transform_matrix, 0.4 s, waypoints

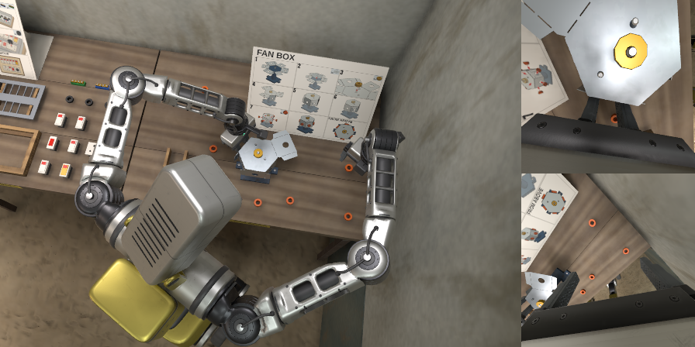R 561 -232 241, 0 0 -100, -9 -100 0, 110. L 460 119 95, -1 -13 -99, -100 2 1, 28. Base. Camera 54 -214 1353, 28 17 -95, 61 -79 4
right matrix: 0.996 -0.086 -0.001 0.561 -0.086 -0.996 0.000 -0.232 -0.001 0.000 -1.000 0.241; gripper: 0.110
left matrix: -0.016 -1.000 -0.007 0.460 -0.992 0.017 -0.126 0.119 0.126 0.005 -0.992 0.095; gripper: 0.028
base: 0.000 0.000 0.000

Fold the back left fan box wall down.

right matrix: 0.996 -0.086 -0.001 0.561 -0.086 -0.996 0.001 -0.232 -0.001 -0.001 -1.000 0.241
left matrix: -0.026 -1.000 -0.005 0.460 -0.990 0.026 -0.140 0.106 0.140 0.002 -0.990 0.097
